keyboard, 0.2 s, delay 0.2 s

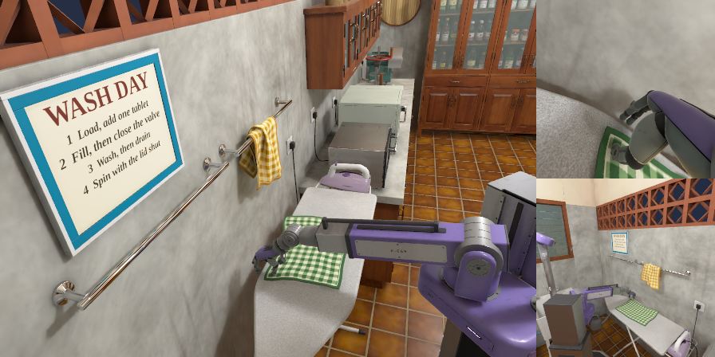R -98 982 1042, -5 100 2, -93 -6 36, 43, tips 14 18 122, 24 75 123, 6 76 123, -8 31 78, -18 32 70. Camera 1879, -4 48 88, 100 9 0

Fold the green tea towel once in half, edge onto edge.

> a18 w4 x10 thumb 1 2 0
